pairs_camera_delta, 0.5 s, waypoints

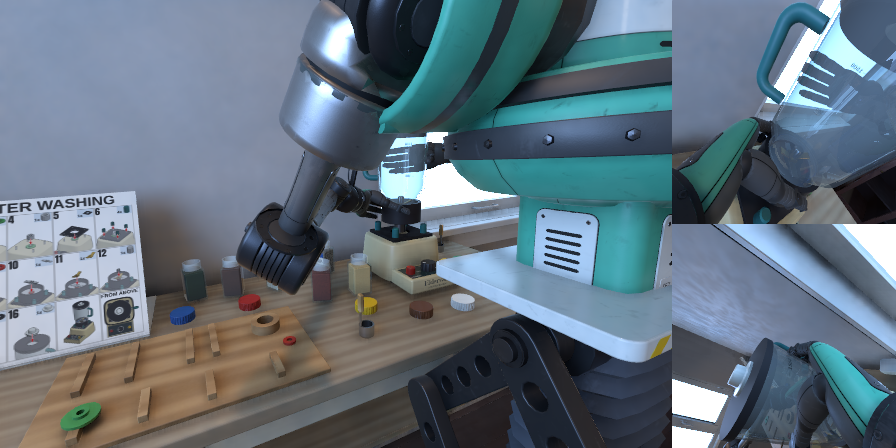R 180 -193 863, -68 14 -72, -72 3 69, 96, tips -23 -13 110, 21 111 122, 4 112 122, -14 113 118, -32 106 101. L 165 -44 877, 93 30 21, 15 21 -97, 96, tips 15 8 124, 21 -106 124, 5 -104 126, -12 -103 122, -35 -117 93. Base. Camera 343, -3 -97 -24

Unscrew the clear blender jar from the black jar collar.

R: position x=+0 y=+5 z=+3 rotation rx=+0.0 ry=-0.1 rz=+0.1 grip=-1 thumb thumb_x=+4 thumb_y=+26 thumb_z=+5 index index_x=+0 index_y=-4 index_z=+2 middle middle_x=+1 middle_y=-11 middle_z=+2 ring ring_x=+1 ring_y=-13 ring_z=+3 little little_x=+1 little_y=-9 little_z=+5 | L: position x=-1 y=+6 z=+2 rotation rx=-0.4 ry=+0.0 rz=-0.1 grip=-13 thumb thumb_x=+1 thumb_y=-49 thumb_z=+0 index index_x=-1 index_y=+18 index_z=+4 middle middle_x=+0 middle_y=+20 middle_z=+0 ring ring_x=+1 ring_y=+7 ring_z=+1 little little_x=-1 little_y=-1 little_z=-1
